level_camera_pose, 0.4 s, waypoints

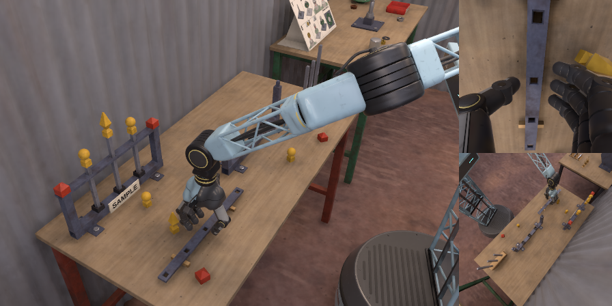R -71 922 846, -5 100 2, -86 -5 51, 47, tips 0 -37 176, 30 34 178, 0 34 178, -30 34 178. Base. Camera 964, 0 61 79, 100 0 0
R482730462495600502414495551047t500500500i500500500m500500500r500500500 B500500500

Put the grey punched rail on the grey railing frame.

R482735461495600502414495551048i500501500
